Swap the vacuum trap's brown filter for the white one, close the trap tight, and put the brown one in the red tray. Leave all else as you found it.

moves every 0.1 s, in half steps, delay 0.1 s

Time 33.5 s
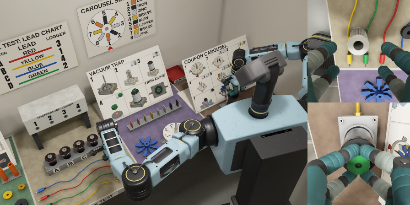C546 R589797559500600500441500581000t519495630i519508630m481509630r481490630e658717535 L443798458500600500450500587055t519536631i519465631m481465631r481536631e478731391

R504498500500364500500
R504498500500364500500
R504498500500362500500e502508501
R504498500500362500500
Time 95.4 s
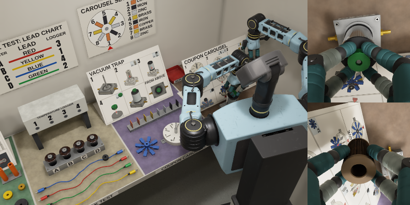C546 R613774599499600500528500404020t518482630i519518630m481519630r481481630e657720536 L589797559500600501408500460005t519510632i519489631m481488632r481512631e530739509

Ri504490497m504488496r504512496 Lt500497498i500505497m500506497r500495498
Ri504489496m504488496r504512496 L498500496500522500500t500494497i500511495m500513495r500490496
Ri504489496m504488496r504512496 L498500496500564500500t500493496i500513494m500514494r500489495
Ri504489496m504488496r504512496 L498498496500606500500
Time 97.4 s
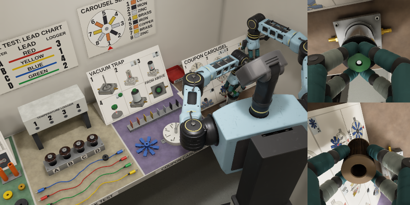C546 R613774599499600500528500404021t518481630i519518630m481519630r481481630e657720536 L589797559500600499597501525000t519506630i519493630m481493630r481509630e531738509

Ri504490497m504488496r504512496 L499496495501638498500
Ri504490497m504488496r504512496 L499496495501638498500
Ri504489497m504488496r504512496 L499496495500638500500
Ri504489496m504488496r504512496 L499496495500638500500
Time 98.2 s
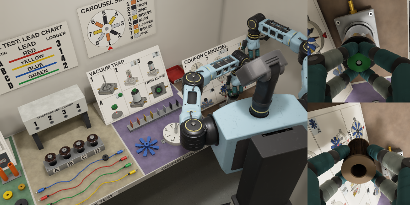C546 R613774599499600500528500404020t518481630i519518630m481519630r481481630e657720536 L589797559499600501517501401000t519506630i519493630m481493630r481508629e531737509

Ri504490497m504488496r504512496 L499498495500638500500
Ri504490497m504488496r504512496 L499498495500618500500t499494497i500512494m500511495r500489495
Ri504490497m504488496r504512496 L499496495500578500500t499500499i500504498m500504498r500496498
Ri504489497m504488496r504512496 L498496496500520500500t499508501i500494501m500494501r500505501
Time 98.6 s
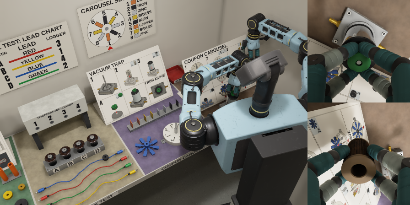C546 R613774599499600500528500404021t518482630i519518630m481519630r481481630e657720536 L589798559500600501444501417000t519507630i519492630m481492630r481509629e530737509

Ri504489496m504488496r504512496 L498496496500452500500t499511501i500490501m500490501r500509501
Ri504490496m504488496r504512496 L498498496500402500500t499510502i500490501m500490501r500509502
Ri504490496m504488496r504512496 L498498496500376500500t500507501i500491501m500491501r500508501
Ri504490497m504488496r504512496 L498500496500368500500t500502500i500497500m500497500r500503500
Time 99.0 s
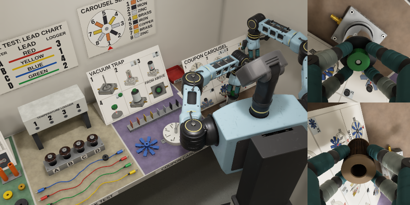C546 R613774599499600500528500404020t518481630i519518630m481519630r481481630e657720536 L589797559500600501469501405018t518517631i519483631m481483631r481517631e530737509

Ri504490497m504488496r504512496 L499500497500366500500e507508499
Ri504490497m504488496r504512496e493496501 L499500497500366500500t500499500i500501500m500501500r500499500
Ri504490497m504488496r504512496 L499498497500366500500t500499500m500501500
Ri504490497m504488496r504512496 L498498496501366498500i500501500
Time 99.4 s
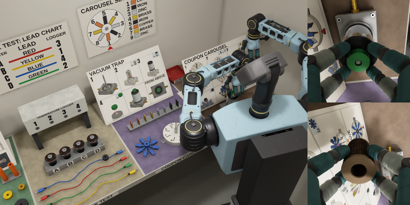C546 R613774599499600500528500404021t518482630i519518630m481519630r481481630e657721536 L589797559499600500547500412021t518518631i519482631m481482631r481518631e531738509

Ri504490497m504488496r504512496 L498498496501366498500
Ri504489497m504488496r504512496 L498498496500368500500
Ri504489497m504488496r504512496 L499498497500368500500e505510499
Ri504490496m504488496r504512496 L499498497500366500500
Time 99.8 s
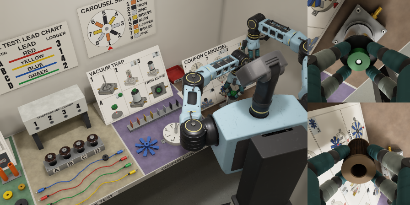C546 R613774599499600500528500404020t518481630i519518631m481519630r481481630e656720535 L589797559500600499596500472020t518518631i519482631m481482631r481518631e531738509

Ri504490496m504488496r504512496 L498500496502366501500
Ri504490496m504488496r504512496 L498500496500366500500
Ri504490497m504488496r504512496 L498498496500366500500
Ri504490497m504488496r504512496 L498498496500366500500
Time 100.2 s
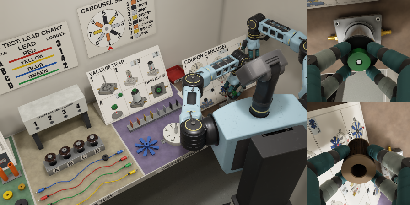C546 R613774599499600500528500404020t518481630i519518630m481519630r481481630e657719536 L589797559500600499587500550020t518518631i519482631m481482631r481518631e531739509

Ri504490497m504488496r504512496 L498498496500366500500
Ri504490497m504488496r504512496 L499498497500366500500
Ri504490496m504488496r504512496 L499498497500366500500
Ri504489496m504488496r504512496 L499498497500368500500
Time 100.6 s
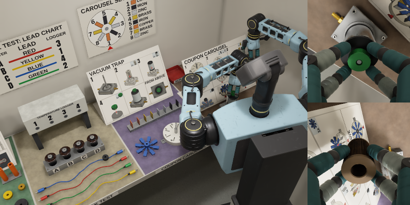C546 R613774599499600500528500404021t518482630i519518631m481519630r481481630e657719536 L589797559501600500524500597020t518518631i519482631m481482631r481518631e530739509

Ri504489497m504488496r504512496 L498500496500368500500
Ri504490497m504488496r504512496 L498500496500366500500
Ri504490497m504488496r504512496 L498498496500366500500
Ri504490496m504488496r504512496 L498498496500366500500t500495500i500505500m500505500r500495500
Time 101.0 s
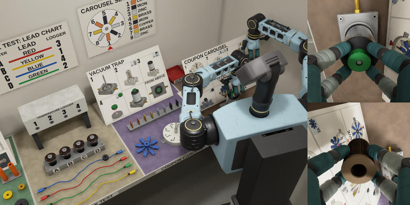C546 R613774599499600500528500404020t518481630i519518631m481519630r481481630e657719536 L589797559501600500447500585020t518518631i519482631m481482631r481518631e530739509

Ri504490496m504488496r504512496 L498498496500366500500
Ri504490496m504488496r504512496 L499500497500386500500t500495500i500505500m500505500r500495500
Ri504490497m504488496r504512496 L499498497500428500500t500495500i500505500m500505500r500495500
Ri504490497m504488496r504512496 Lt500495500i500505500m500505500r500495500
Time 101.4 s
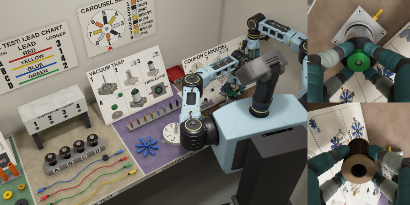C546 R613774599499600500528500404020t518481630i519518630m481519630r481481630e657719536 L589797559500600500404500527009t518512631i519487631m481487631r481513631e530739509

Ri504490497m504488496r504512496 Lt500501500i500502500m500501500r500501500
Ri504490497m504488496r504512496 Lt500497498i500505497m500506497r500495497
Ri504490497m504488496r504512496 Lt500493497i500511495m500512495r500488495
Ri504490497m504488496r504512496 L498498496500520500500t500490495i500515492m500516492r500483492
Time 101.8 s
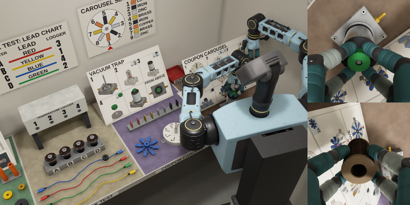C546 R613774599499600500528500404021t518482630i519518630m481519630r481481630e657719536 L589797559500600500402500519005t519511631i519490631m481489631r481511631e530740509

Ri504490497m504488496r504512496 L498498496500562500500t500491496i500515493
Ri504490497m504488496r504512496 L498498496500602500500
Ri504490497m504488496r504512496 L498496496500626500500m500513494
Ri504489497m504488496r504512496 L498496496500632500500
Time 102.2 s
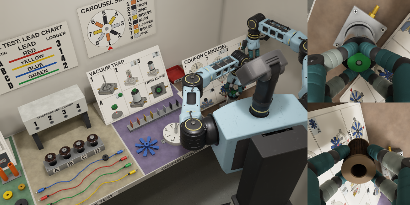C546 R613774599499600500528500404021t518482630i519518631m481519630r481481630e657719535 L589798559500600500417500555000t519508629i519492630m481492629r481508630e530739509

Ri504489497m504488496r504512496 L498496496500632500500
Ri504490496m504488496r504512496 L498496496500632500500
Ri504490496m504488496r504512496 L498496496500634500500
Ri504490496m504488496r504512496 L498496496500634500500
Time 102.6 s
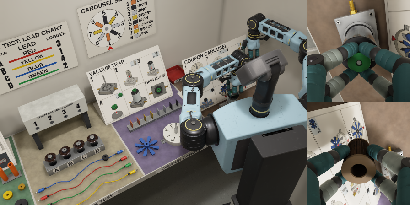C546 R613774599499600500528500404020t518481630i519518631m481519630r481481630e657719535 L589798559500600500481500598000t519508629i519492630m481492630r481508630e530739509

Ri504490497m504488496r504512496 L498498496500634500500
Ri504490497m504488496r504512496 L498498496500634500500
Ri504490497m504488496r504512496 L498496496500634500500
Ri504490497m504488496r504512496 L499496497501632498500
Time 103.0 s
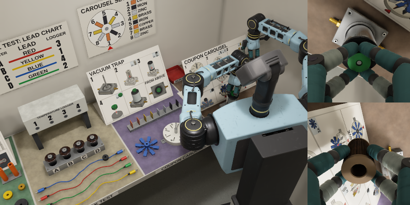C546 R613774599499600500528500404021t518482630i519518631m481519630r481481630e657719535 L589798559500600499558501582000t519508629i519492630m481493629r481508630e531739509

Ri504490497m504488496r504512496 L499498497501632498500
Ri504489496m504488496r504512496 L498498496500634500500
Ri504489496m504488496r504512496 L498498496500634500500
Ri504490497m504488496r504512496 L499496497500634500500
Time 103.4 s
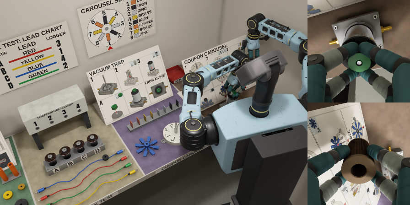C546 R613774599499600500528500404020t518482630i519518630m481519630r481481630e657719535 L589798559499600500599501516000t519507629i519492630m481493630r481508630e531738509

Ri504490497m504488496r504512496 L500496496500632500500
Ri504490497m504488496r504512496 L499498495500634500500
Ri504490496m504488496r504512495 L499498495500634500500
Ri504489496m504488496r504512495 L500496496498634499500
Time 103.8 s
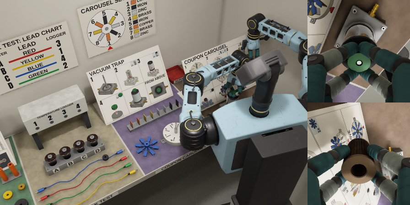C546 R613774599499600500528500404021t518482630i519518631m481519630r481481630e657719535 L589798559499600500580501440000t520507629i519492630m481494629r481508630e531738509

Ri504489496m504488496r504512496 L500496496498634499500
Ri504490496m504488496r504512496 L500496496498614499500
Ri504490496m504488496r504512496 L501496494501572498500
Ri504490497m504488496r504512496
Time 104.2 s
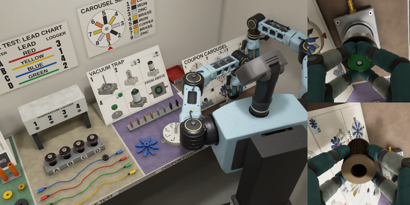C546 R613774599499600500528500404020t518482630i519518630m481519630r481481630e657719535 L589798559499600500520500402000t520503628i519491630m481497628r481509630e531738509

Ri504490497m504488496r504512496
Ri504490497m504488496r504512496 L500496496500504500500
Ri504489496m504488496r504512496
Ri504489496m504488496r504512496
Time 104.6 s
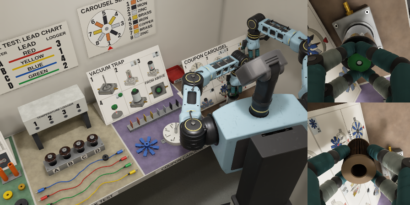C546 R613774599499600500528500404021t518482630i519518630m481519630r481481630e657719535 L589798559500600500512500401000t521502627i519490630m481498628r481509630e530738509

Ri504489496m504488496r504512496
Ri504490497m504488496r504512496 L501496494500498500500t499499500i500514494m500505497r500487495
Ri504490497m504488496r504512496 L501496494500492500500t498508502i500503498m500495501r500497498
Ri504490497m504488496r504512496 L501496494500490500500t498518504i500490501m500482503r500510501
Ri504489496m504488496r504512496 Lt498522503i500485500m500477503r500515501
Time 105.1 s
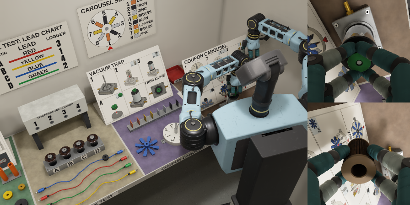C546 R613774599499600500528500404021t518482630i519518630m481519630r481481630e657719535 L589798559499600500515500401000t521504628i519489630m481497628r481509630e531738509

Ri504489496m504488496r504512496 L500490496t499521502i500484500m500475503r500517501
Ri504489496m504488496r504512496 L499478497t499509500i500490500m500482501r500510500
R495492493i504490497m504488496r504512496 L498462499t500502500i500496500m500494500r500504500
R488478481i504490497m504488496r504512496 L497444498i500500501m500501500
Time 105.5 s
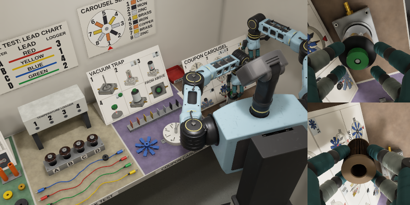C546 R613774599499600500528500404020t518482630i519518630m481519630r481481630e657719535 L589796559499600500516500401036t519526631i519474631m481473631r481525631e531737509

R478458467i504490496m504488496r504512496 L498438496i500501500
R468436452i504489496m504488496r504512496 L498442496i500501500
R460420440i504489496m504488496r504512496 L490456490
R456412436i504490497m504488496r504512496 L472468477
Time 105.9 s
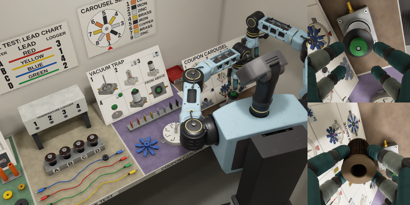C546 R609767594499600500528501404020t518482630i519518630m481519630r481481630e658716534 L589786559500600500516500401035t519525631i519475631m481475631r481526631e530732509

R455410433i504490497m504488496r504512496 L448472459500502500500r500499500e427498500
R454410432i504490497m504488496r504512496 L424468440500504500500e398494493
R452408431498500499500i504489496m504488496r504512496e481458485 L405464428500506500500e381494483
R454410432i504489496m504488496r504512496 L398462421
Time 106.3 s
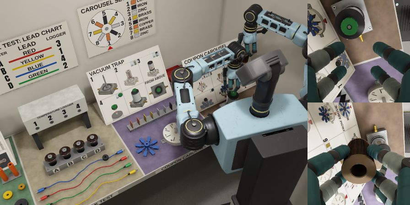C546 R601752583499600501528501404020t518482630i519518630m481519630r481481630e658710532 L580781552500600501515501401035t519525631i519475631m481475631r481525631e519730509

R460416438i504490496m504488496r504512496 L403464424497504501500
R469436450i504490496m504488496r504512496 L421472437497504501500
R479456465i504490497m504488496r504512496 L444480457
Ri504490497m504488496r504512496 L470490476
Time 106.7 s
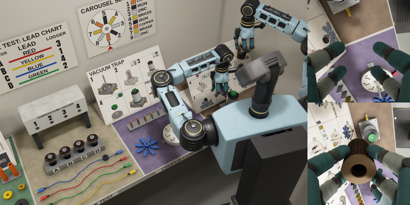C546 R595738573500600500528500404020t518482630i519518630m481519630r481481630e655703530 L565775540500600502512502401035t519525631i519475631m481475631r481525631e499729504

Ri504490497m504488496r504512496
R500498496i504489497m504488496r504512496
Ri504489496m504488496r504512496
Ri504490496m504488496r504512496
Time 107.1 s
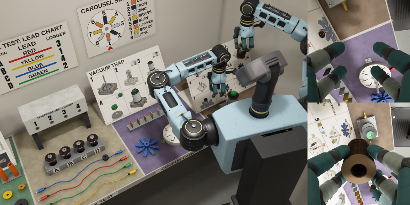C546 R594737572500600500528500404020t518482630i519518631m481519630r481481630e654702529 L562774539500600501512501401035t519525631i519475631m481475631r481525631e495729502

Ri504490496m504488496r504512496
Ri504490496m504488496r504512496
Ri504490497m504488496r504512496 B504500506
Ri504490497m504488496r504512496 B513500517
Ri504490497m504488496r504512496 B524501530
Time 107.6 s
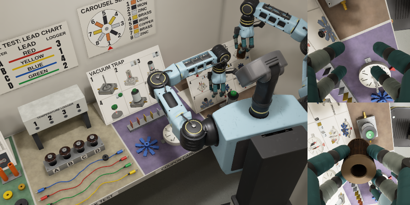C546 R593736572500600500528500404020t518482630i519518630m481519630r481481630e654702530 L562774539499600501512501401035t519525631i519475631m481475631r481525631e495729502

Ri504490497m504488496r504512496 B533502542
Ri504489496m504488496r504512496 L494502506498500499500 B540503553
Ri504489496m504488496r504512496 B545504560
R496496495501500498500i504490496m504488496r504512496 B549504565
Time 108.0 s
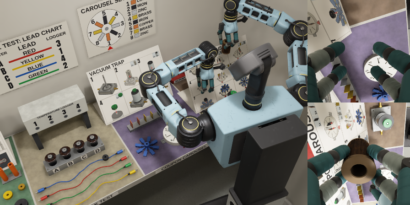C546 R573737584500600500540500408020t518482630i519518630m481519630r481481630e638703550 L546774548499600500524501403035t519525631i519475631m481475631r481525631e484729503

Ri504490497m504488496r504512496 B551504566
Ri504490497m504488496r504512496 B550504565
Ri504490497m504488496r504512496 B546504561
Ri504489496m504488496r504512496 B541503555
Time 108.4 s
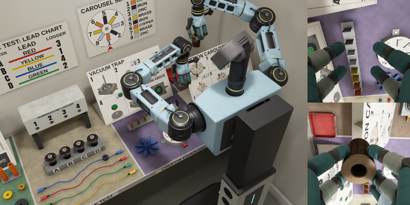C546 R537737599500600500556500417020t518482630i519518630m481519630r481481630e608702577 L518774557500600500542500409035t519525631i519475631m481475631r481525631e466729502

R504496492i504489496m504488496r504512496 B534503546
Ri504490496m504488496r504512496 B526502534
Ri504490497m504488496r504512496 B516501521
Ri504490497m504488496r504512496
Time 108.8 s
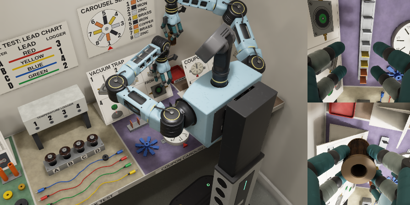C546 R510737604501600500567500426020t518482630i519518630m481519630r481481630e584702593 L496774561500600500554500416035t519525631i519475631m481475631r481525631e453729498

Ri504490497m504488496r504512496
Ri504489496m504488496r504511496
Ri504489496m504488496r504511496
Ri504490496m504488496r504512496
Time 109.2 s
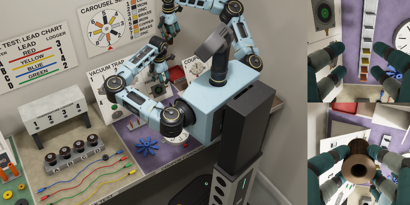C546 R508736604500600500568500427020t518482630i519518630m481519630r481481630e581702594 L495774560499600500555501417035t519525631i519475631m481475631r481525631e452729498

Ri504490497m504488496r504512496 L496502501
Ri504490497m504488496r504512496
Ri504490497m504488496r504511496
Ri504489496m504488496r504511496
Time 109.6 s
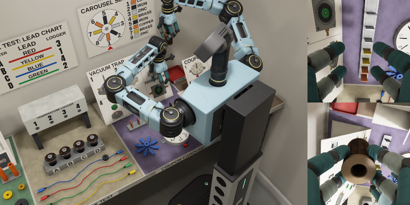C546 R507737604500600500568500427020t518482630i519518630m481519630r481481630e581702594 L494774561500600500555500417035t519525631i519475631m481475631r481525631e452729498

Ri504489496m504488496r504511496
Ri504490497m504488496r504511497
Ri504490497m504488496r504511497
Ri504490497m504488496r504511497
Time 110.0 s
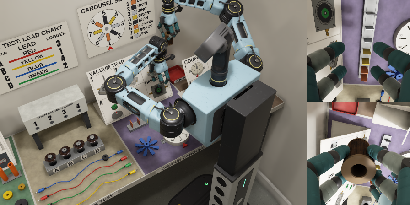C546 R508737604500600500568500427020t518482630i519518630m481519630r481481630e581702594 L495774560500600500555500417035t519525631i519475631m481475631r481525631e452729498

R503504501500506500500i504490497m504488496r504512496
R506510506500514500500i504490497m504488496r504512496
R510522512500526500500i504490497m504488496r504512496
R513532520500536500500i504490497m504488496r504512496
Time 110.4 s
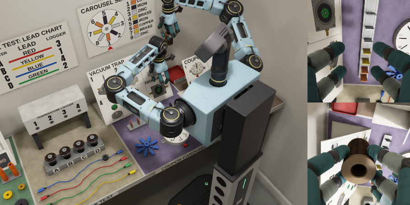C546 R508737605500600500566500425020t518482630i519518630m481519630r481481630e581703594 L495774560500600500555500417035t519525631i519475631m481475631r481525631e452729498

R516540525500544500500i504490497m504488496r504512496
R516542528500546500500i504490496m504488496r504512496
R518544527500548500500i504490496m504488496r504512496
R515544526500548500500i504490497m504488496r504512496e514512507
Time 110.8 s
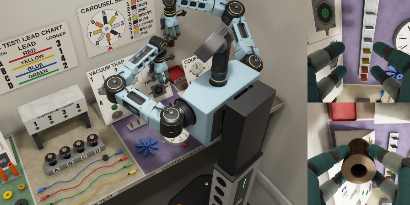C546 R510744609500600500547500411020t518482630i519518630m481519630r481481630e584705596 L494774561500600500555500417035t519525631i519475631m481475631r481525631e452729498

R516542525501548502500i504490497m504488496r504512496
R515542526503548501500i504490497m504488496r504512496
R518542527502548499500i504490497m504488496r504512496
R516544528500548500500i504490497m504488496r504512496
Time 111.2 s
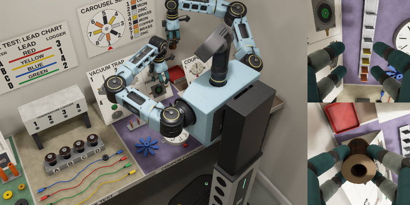C546 R513752614500600500519500402020t518482630i519518630m481519630r481481630e587708598 L495774560500600500555500417035t519525631i519475631m481475631r481525631e452729498

R516544528500548500500i504490497m504488496r504512496
R515544526500548500500i504490497m504488496r504512496
R516542525500548500500i504490497m504488496r504512496e508510504
R516544525500548500500i504490497m504488496r504512496
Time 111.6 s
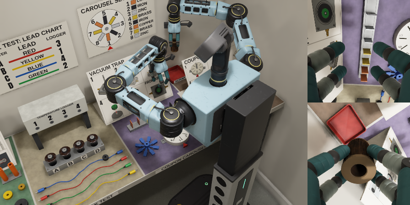C546 R515760620500600500490500401020t518482630i519518630m481519630r481481630e589711599 L495774561500600500555500417035t519525631i519475631m481475631r481525631e452729498

R516546525500548500500i504490497m504488496r504512496
R518550527502548499500i504490496m504488496r504512496
R515568526503546501500i504490496m504488496r504512496
R514592525501542502500i504490497m504488496r504512496
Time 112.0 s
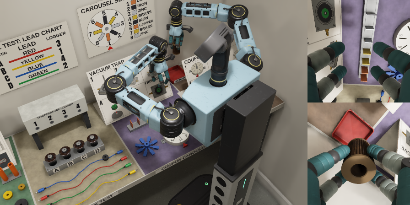C546 R518768624500600499462500408020t518482630i519518630m481519630r481481630e591713600 L495774560500600500555500417035t519525631i519475631m481475631r481525631e452729498

R512616518501534502500i504490497m504488496r504512496e498538511
R510628512500524500500i504490497m504488496r504512496
R506618506500514500500i504490497m504488496r504512496
R503596501i504490497m504488496r504512496
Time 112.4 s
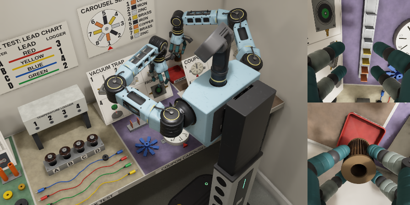C546 R520786629500600500442500418020t518482630i519518630m481519630r481481630e591719602 L495774561500600500555500417035t519525631i519475631m481475631r481525631e452729498

R501562497i504490497m504488496r504512496
R502530496i504490497m504488496r504512496
Ri504490497m504488496r504512496
R501500497i504490496m504488496r504512496
